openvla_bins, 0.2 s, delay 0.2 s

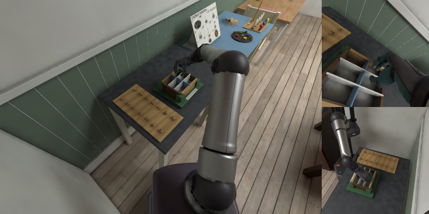R 121 -224 929, -8 58 81, -73 -59 35, 23, tips 15 28 124, 24 66 125, 6 65 125, -10 40 65, -22 39 59. Camera 731, 0 -58 -81

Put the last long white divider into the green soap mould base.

128 127 127 128 128 128 60 128 128 128 128 128 128 128 128 128 128 128 128 128 128 128
